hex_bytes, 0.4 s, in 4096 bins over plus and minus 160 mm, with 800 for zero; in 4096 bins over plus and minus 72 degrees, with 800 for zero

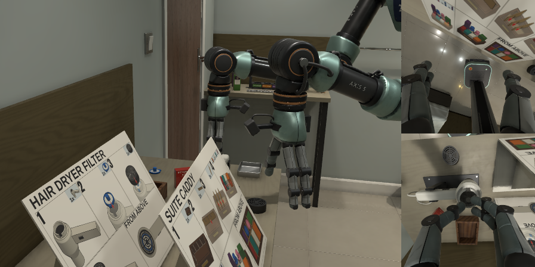R 51 380 1128, 0 100 1, -22 1 -98, 9, tips 0 -14 145, 12 13 146, -12 13 147. L 162 329 767, 0 100 0, -22 0 98, 126, tips 0 75 145, 12 -74 147, -12 -74 147. Base. Camera 581, 0 29 96, 100 -2 0

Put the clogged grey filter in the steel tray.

8127FB8EE7F3808802EA8800800800800800800800800800800800800800800800000800800800800800800800800800800800800
